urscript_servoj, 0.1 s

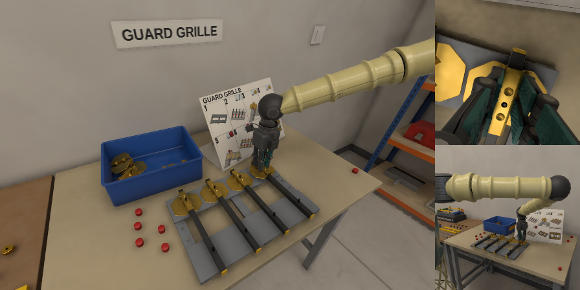R joints 88 101 65 113 78 65 -127, 434 -675 57, 1 0 -100, -61 -79 -1, 20. Torso joints 750. Base. Camera 374 -73 555, 30 -75 -58, -92 -38 1
servoj([1.5284, 1.7559, 1.1373, 1.9755, 1.3658, 1.1309, -2.2179])
rq_move(210)
set_torso([0.750])
set_base([0.000, 0.000, 0.0000])

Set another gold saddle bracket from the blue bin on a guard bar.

servoj([1.5261, 1.7528, 1.1308, 1.9711, 1.3658, 1.1226, -2.2182])
rq_move(254)
set_base([0.000, 0.000, 0.0002])
